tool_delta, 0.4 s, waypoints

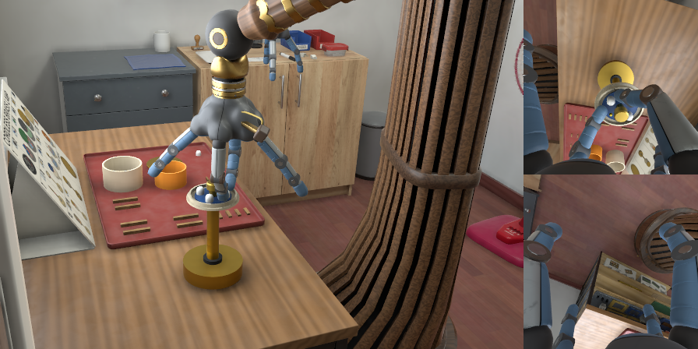R 48 521 2017, 0 100 0, 9 0 -100, 195, tips 0 -110 179, 109 0 179, 0 109 179, -109 0 179. L -46 483 981, -1 100 0, -20 0 -98, 24, tips 0 22 179, 141 0 161, 0 -22 179, -142 0 161. Base. Camera 681, 2 42 91, 100 -4 0

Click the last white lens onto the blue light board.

R500500500500500500500t500500500i500500500m500500500r500500500 L485465468500500498501t500500500i504500496m500500500r497500497 B500500500
